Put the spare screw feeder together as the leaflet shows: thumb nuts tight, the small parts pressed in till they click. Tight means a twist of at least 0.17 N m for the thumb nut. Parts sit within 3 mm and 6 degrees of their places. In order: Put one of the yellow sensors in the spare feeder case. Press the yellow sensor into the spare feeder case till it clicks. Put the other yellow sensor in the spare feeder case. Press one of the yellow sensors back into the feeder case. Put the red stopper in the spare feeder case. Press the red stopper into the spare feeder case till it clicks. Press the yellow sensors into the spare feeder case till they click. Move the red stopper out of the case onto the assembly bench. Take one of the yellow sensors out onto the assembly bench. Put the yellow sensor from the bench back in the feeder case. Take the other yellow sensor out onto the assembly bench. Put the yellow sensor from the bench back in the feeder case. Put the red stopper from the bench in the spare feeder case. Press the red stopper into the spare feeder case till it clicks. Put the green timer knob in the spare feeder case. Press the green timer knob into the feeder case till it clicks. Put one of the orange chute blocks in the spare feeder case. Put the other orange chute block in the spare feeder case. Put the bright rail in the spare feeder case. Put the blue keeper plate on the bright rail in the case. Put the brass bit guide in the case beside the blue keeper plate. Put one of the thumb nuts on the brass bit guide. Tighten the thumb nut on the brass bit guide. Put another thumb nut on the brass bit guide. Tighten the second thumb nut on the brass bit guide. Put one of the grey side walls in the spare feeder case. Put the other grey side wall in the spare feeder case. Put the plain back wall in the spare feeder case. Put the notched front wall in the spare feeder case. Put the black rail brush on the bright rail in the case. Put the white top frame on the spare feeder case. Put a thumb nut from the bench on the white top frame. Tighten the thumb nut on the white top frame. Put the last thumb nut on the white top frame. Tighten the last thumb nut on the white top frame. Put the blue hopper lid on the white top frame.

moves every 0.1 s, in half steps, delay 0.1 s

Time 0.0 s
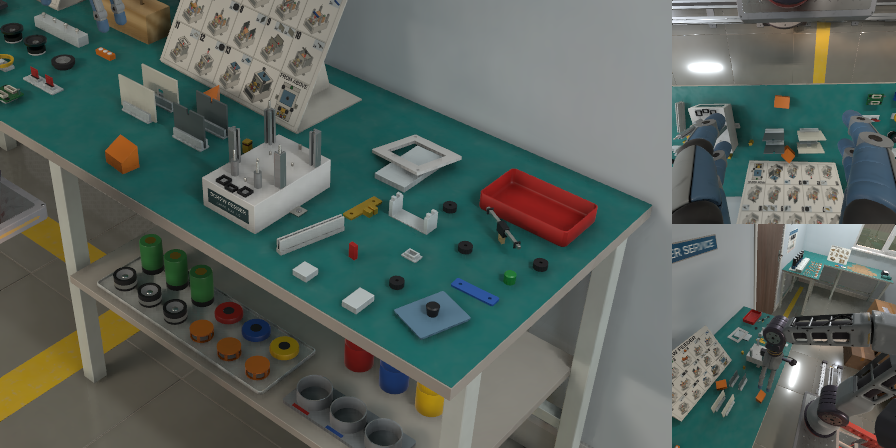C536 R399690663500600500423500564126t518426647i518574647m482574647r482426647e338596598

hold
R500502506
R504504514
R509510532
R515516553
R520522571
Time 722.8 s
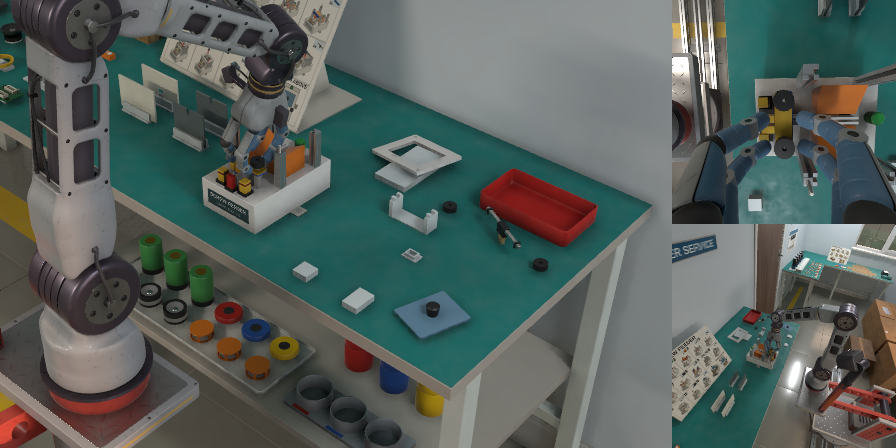C536 R470743633480597517564500577031t518477647i518523647m482524647r482476647e419645563

Rm500499500r500501500
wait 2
R500500500501496501500m500499500
R499500499503490503500i500499500
R500498497503480505500
R500498497503472505500
R500498497505466507500
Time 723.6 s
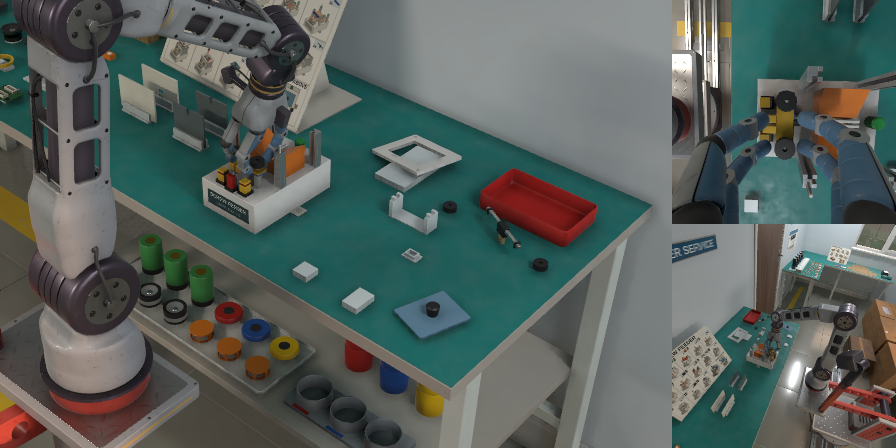C536 R470743633477596516557500582030t518477647i518523647m482523647r482476647e421645565

R500498497505464507500
R501500496503462508500
R502500494502462510500
R500500494501462508500
R500500497502464507500
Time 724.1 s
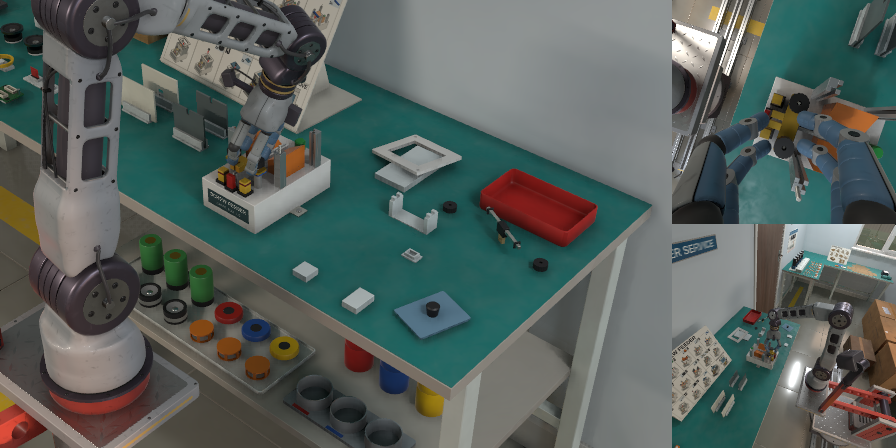C536 R470742632466593510528500596030t518477647i518523646m482523647r482476647e426646569

R499498499502464504500
R500500497500464500500
R500500497499462499500
R500498497500462500500
R500498497499462501500
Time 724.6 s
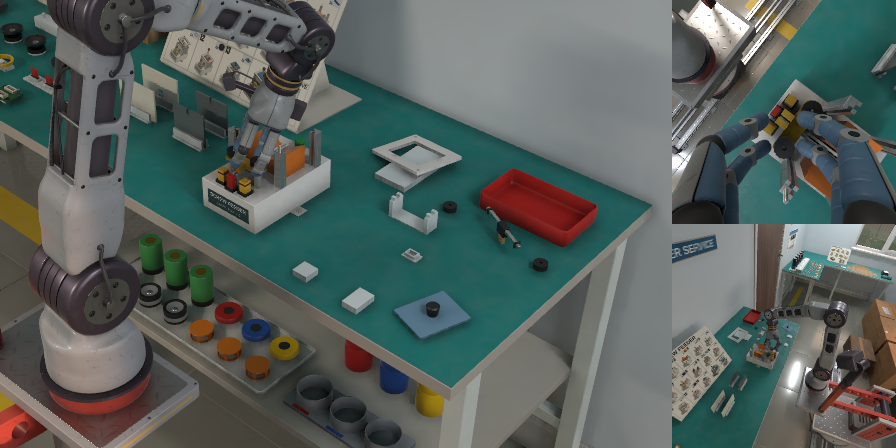C536 R469742631463593499497500600030t518477647i518523646m482523647r482476647e429647573

R500498497500464500500
R501500496500464500500
R501500496500462500500
R503500497500462500500
R501500499500464500500
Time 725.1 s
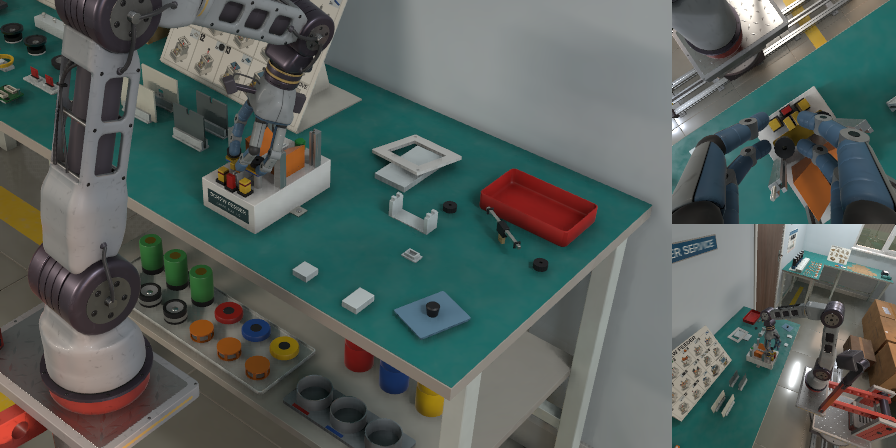C536 R469742630465593487465500594030t518477647i518523646m482523647r482476647e431647576

R500500497500464500500
R500500497500462500500
R501500496500464500500
R503500497500468500500
R501500499499474499500
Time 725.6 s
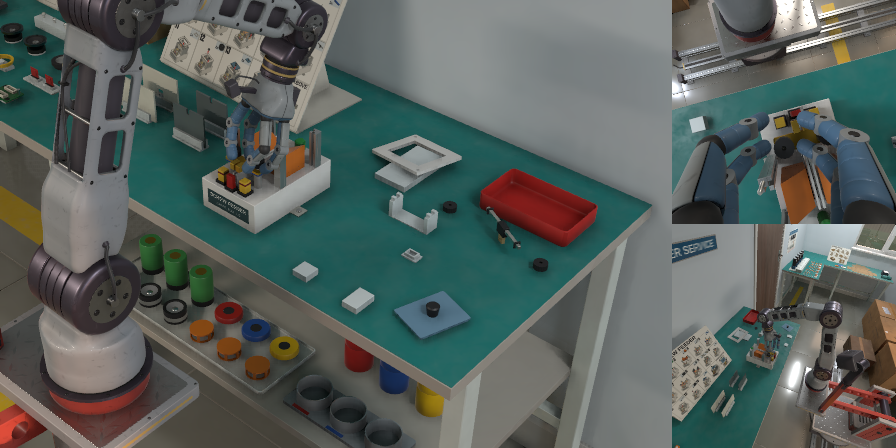C536 R470742628470593477438499578030t518477647i518523646m482523647r482476647e431648577

R501500499500482500500
hold
R500500500500498500500
hold
hold
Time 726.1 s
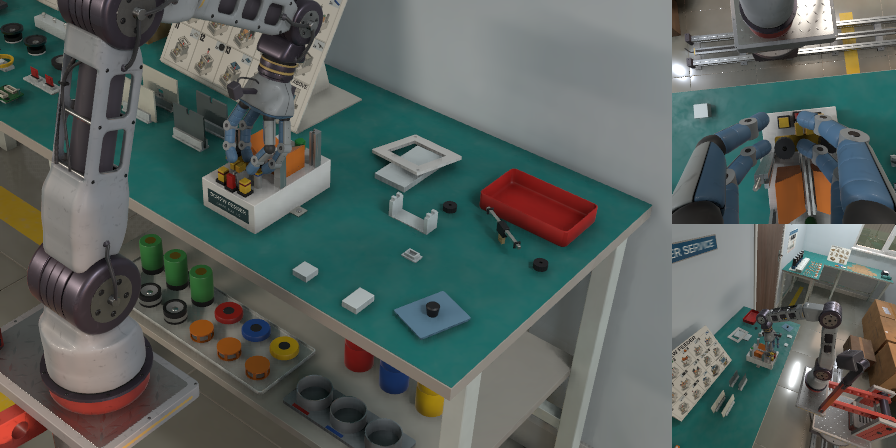C536 R470742628473593474430500571030t518477647i518523646m482523647r482476647e430648578

hold
Rt500504500i500497500m500496500r500504500
Rt500507500i500495500m500495500r500507500
Rt500505500m500495500r500505500
Rt500505500i500495500m500494500r500505500
Rt500505500i500495500m500499500r500500499
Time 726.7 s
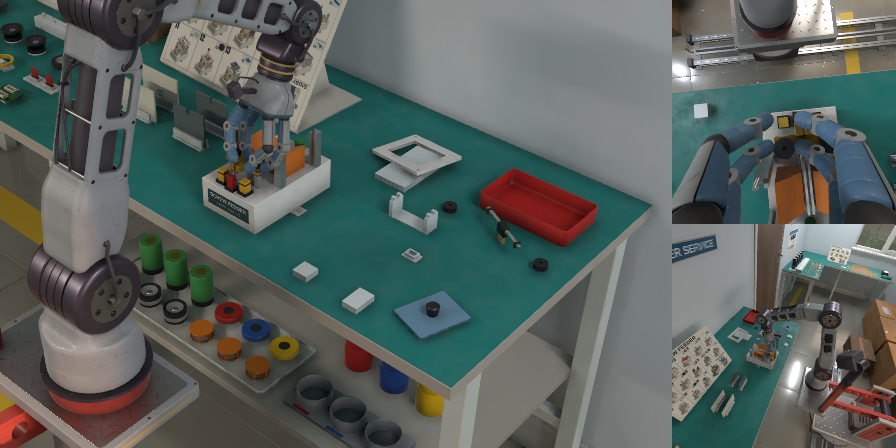C536 R470742628473593474430500571020t518482647i518518646m482519647r482480647e430648578

Ri500495500
Rt500504498i500493498m500490497r500510497
Rt500510494i500484492m500479491r500522492
Rt500516491i500476486m500469485r500531486
Rt500514493i500479488m500469484r500531485
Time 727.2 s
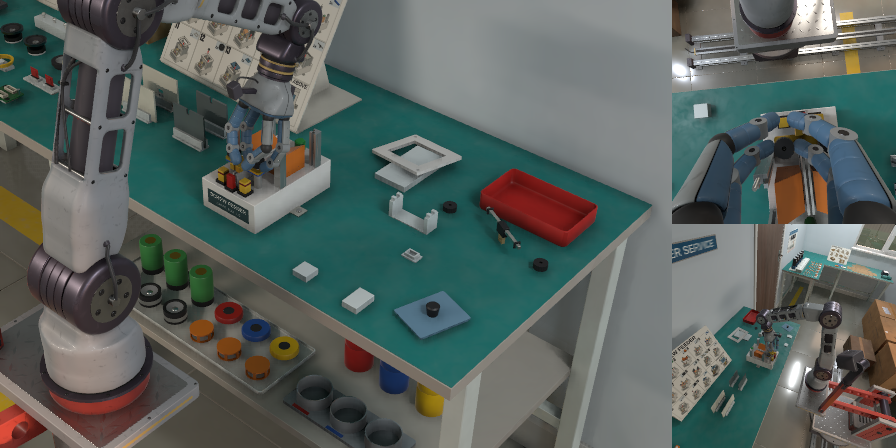C536 R470742628473593474430500571000t518492643i518505642m482517647r482482646e430648578

Rt500512494m500468483r500532484
R501498501m500468483
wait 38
R501500501500502500500
R501500501500508500500
R501500501500518500500
R500498503501528499500
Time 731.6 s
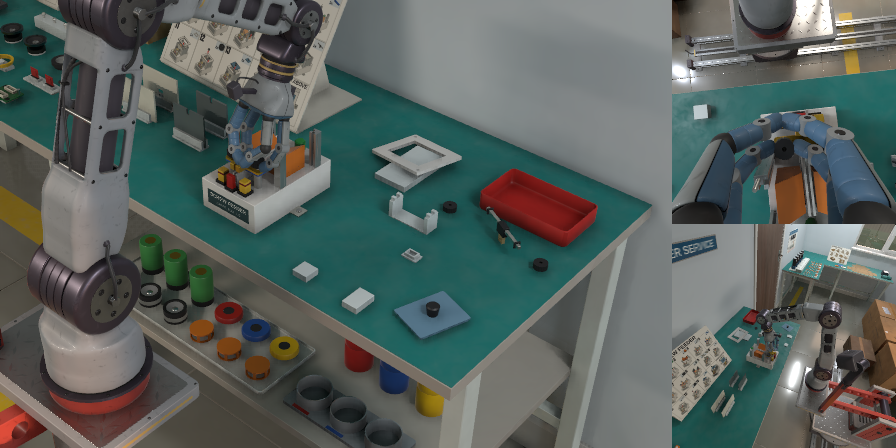C536 R470742628472593474432500573000t518494643i518504641m482517646r482483646e431648578

R499500504501534499500
R499500504500540500500
R499500504500542500500
R500500503500542500500
R500500503500540500500
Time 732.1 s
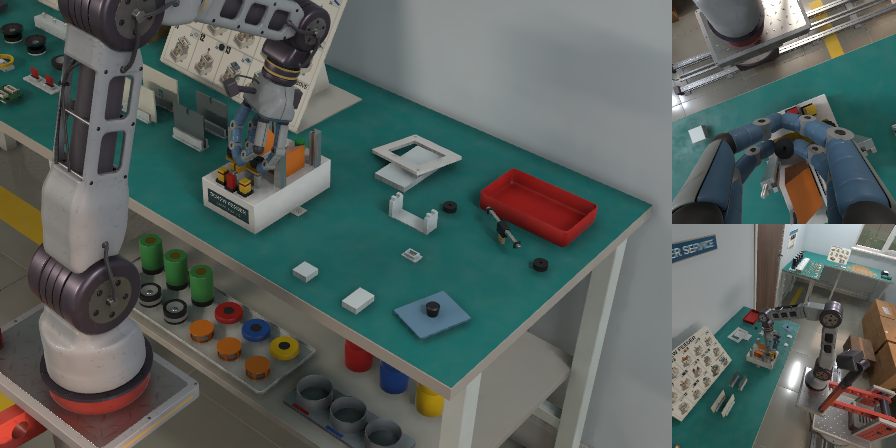C536 R469742629466593484458500591000t518494643i518504641m482517646r482483646e431647576

R500500503500540500500
R500500503500540500500
R500500503500540500500
R500500503500540500500
R500500503500540500500
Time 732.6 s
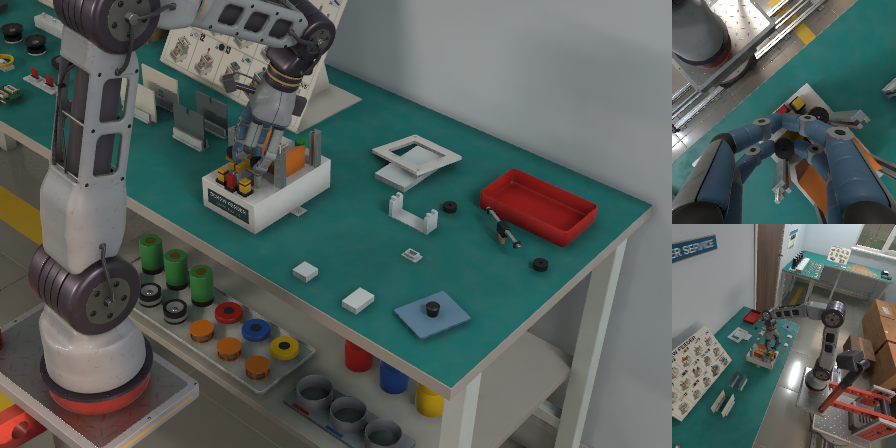C536 R469742631462593496491500600000t518494643i518504641m482517646r482483646e429647573

R500500503500540500500
R501498501500540500500
R503498503500542500500
R503498503500542500500
R502500504500540500500
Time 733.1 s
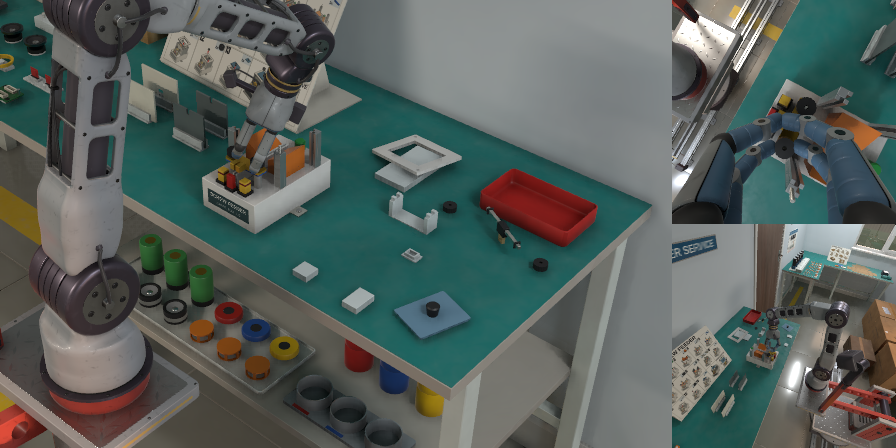C536 R469742632463593510526500597000t518494643i518504641m482517646r482483646e426646569

R502500504501540499500
R503500503501540499500
R503498503500538500500
R501498501500532500500
R501500501499524499500
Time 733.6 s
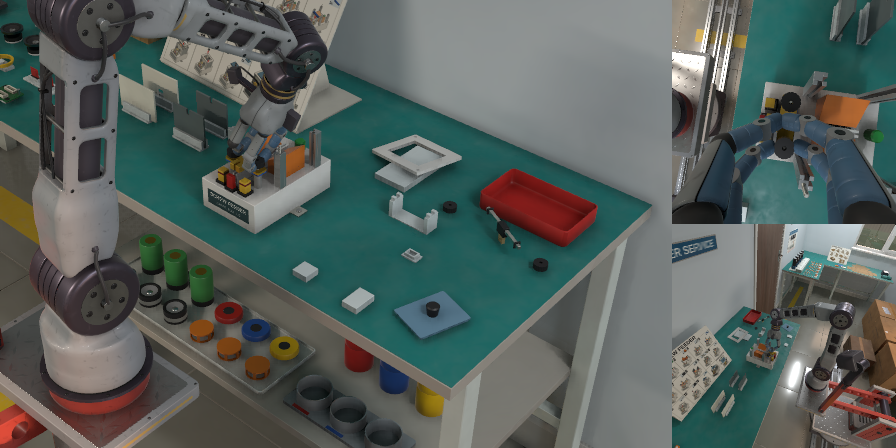C536 R470742633469592521556500583000t518494643i518504641m482517646r482483646e422645565

R501500501499514499500
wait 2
Rt500511494i500484491m500469484r500531484
Rt500505497i500492496m500477489r500523489
Rt500493502i500507502m500493497r500507497
Rt500485504i500517505m500505500r500496500
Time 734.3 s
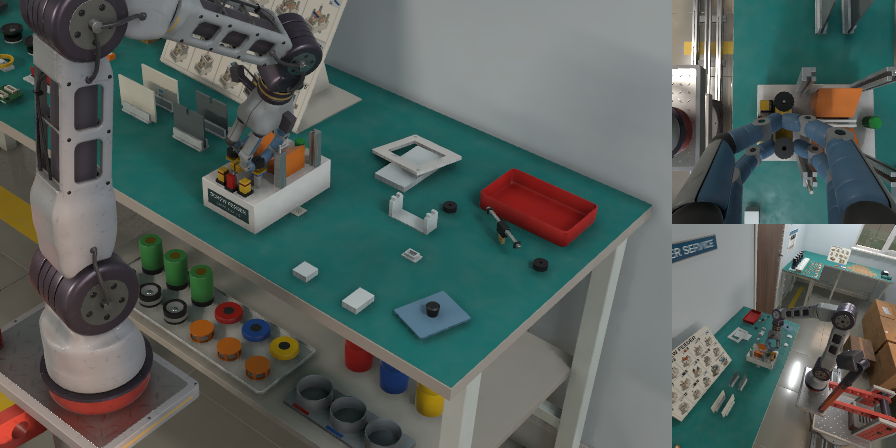C536 R470742633471593524563500577000t518493643i518504642m482517646r482482646e421645564

Rt500485504i500518505m500506500r500495500
Rm500506500r500495500
hold
Rm500501500r500499500
hold
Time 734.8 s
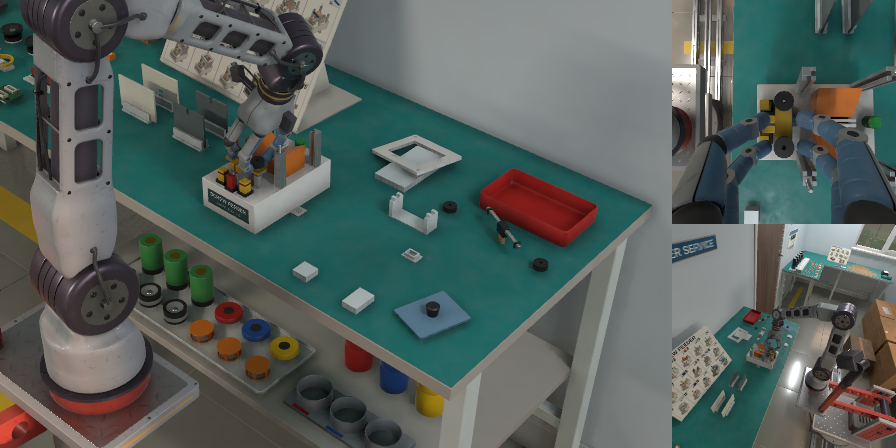C536 R470742633471593523563500577030t518477647i518522647m482524646r482477646e421645564

hold
R499500499500496500500
R499500499500488500500
R499500499500478500500
R500500497500468500500
R500500497500462500500
